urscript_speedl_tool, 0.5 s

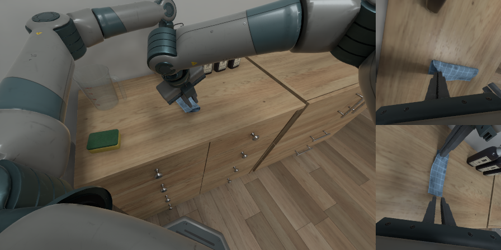R 15 378 420, 23 88 41, 79 -42 44, 15. L -65 415 587, 7 96 -28, 76 -24 -61, 2. Camera 456, 0 77 63, 100 0 0

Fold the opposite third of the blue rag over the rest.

speedl(in_tool([-0.016, 0.010, -0.021, 0.58, -0.14, 0.14]), a=5) # right
rq_move(226) # right
speedl(in_tool([0.000, 0.000, 0.000, 0.00, 0.00, 0.00]), a=5) # left
rq_move(246) # left
